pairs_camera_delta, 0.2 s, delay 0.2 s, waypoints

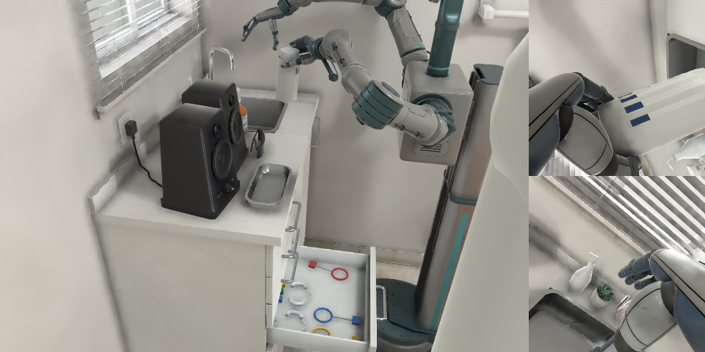R -18 -468 1571, -21 85 48, -97 -26 3, 93, tips 15 -10 122, 21 103 119, 4 105 123, -13 105 119, -28 102 98. L 79 -371 1455, -87 20 44, -30 50 -82, 61, tips 15 -10 122, 22 -89 123, 4 -85 123, -12 -98 122, -28 -94 103. Camera 1161, 0 -85 -53

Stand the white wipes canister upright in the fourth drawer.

R: position x=+0 y=+0 z=+0 | L: position x=+94 y=+34 z=+78 rotation rx=-1.6 ry=+13.4 rz=+5.3 grip=-14 thumb thumb_x=+3 thumb_y=-44 thumb_z=-14 index index_x=-1 index_y=+30 index_z=-2 middle middle_x=+0 middle_y=+16 middle_z=-3 ring ring_x=+0 ring_y=+0 ring_z=+0 little little_x=+0 little_y=-1 little_z=+0
